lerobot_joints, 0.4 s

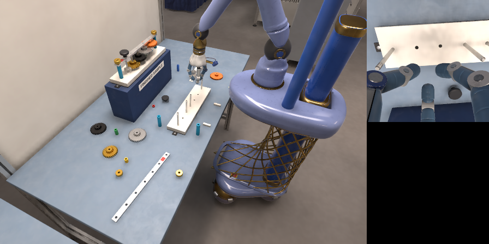R joints -21 20 -8 129 10 30 -54, 399 94 143, 1 4 -100, 51 86 4, 24, tips 0 -20 147, 18 10 146, -17 10 147. Torso joints 590. Base. Camera 14 1005 822, 32 -62 -71, -89 -45 0
{"j1.pos": -21.5, "j2.pos": 20.3, "j3.pos": -8.2, "j4.pos": 129.2, "j5.pos": 9.8, "j6.pos": 29.8, "j7.pos": -54.2, "grip.pos": 17, "thumb_x.pos": 0.0, "thumb_y.pos": -20.2, "thumb_z.pos": 146.9, "index_x.pos": 17.7, "index_y.pos": 9.7, "index_z.pos": 146.3, "middle_x.pos": -17.2, "middle_y.pos": 10.1, "middle_z.pos": 146.6, "t1.pos": 589.6, "forward.pos": 0.0, "left.pos": 0.0, "turn_left.pos": 0.0}

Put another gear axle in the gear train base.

{"j1.pos": -9.0, "j2.pos": 21.9, "j3.pos": -12.1, "j4.pos": 127.8, "j5.pos": 11.3, "j6.pos": 30.7, "j7.pos": -67.9, "grip.pos": 17, "thumb_x.pos": 0.0, "thumb_y.pos": -20.2, "thumb_z.pos": 147.0, "index_x.pos": 18.1, "index_y.pos": 10.3, "index_z.pos": 146.6, "middle_x.pos": -17.4, "middle_y.pos": 10.3, "middle_z.pos": 146.8, "t1.pos": 589.7, "forward.pos": 0.0, "left.pos": 0.0, "turn_left.pos": 0.0}
